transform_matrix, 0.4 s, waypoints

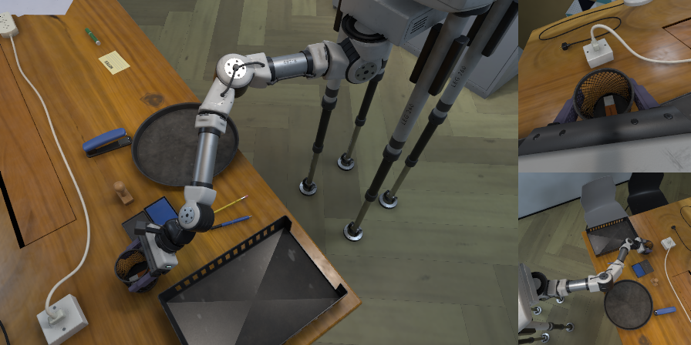R 1031 51 84, 84 -17 -51, -20 -98 -1, 79. Camera 954 469 934, -34 -44 -83, -79 62 -1
matrix: 0.503 -0.200 0.841 1.031 -0.108 -0.980 -0.168 0.051 0.857 -0.007 -0.515 0.084; gripper: 0.079

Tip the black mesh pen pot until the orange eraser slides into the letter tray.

matrix: 0.502 -0.199 0.842 1.032 -0.107 -0.980 -0.168 0.050 0.858 -0.006 -0.513 0.143; gripper: 0.069
